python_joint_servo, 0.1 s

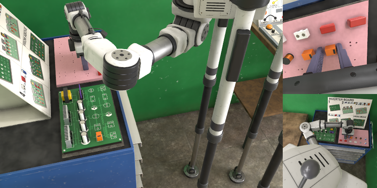R joints -63 99 87 126 -99 -88 -81, 630 0 986, 0 0 -100, -32 95 0, 31. Torso joints 683. Base. Camera 308 914 1732, 8 -71 -70, -100 -10 -2
arm.servo_j([-1.107, 1.721, 1.515, 2.193, -1.722, -1.528, -1.415])
arm.gripper.move(0.031)
torso.move(0.683)
base.move(0.000, 0.000, 0.000)

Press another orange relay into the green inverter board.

arm.servo_j([-1.113, 1.720, 1.513, 2.196, -1.722, -1.529, -1.412])
arm.gripper.move(0.000)
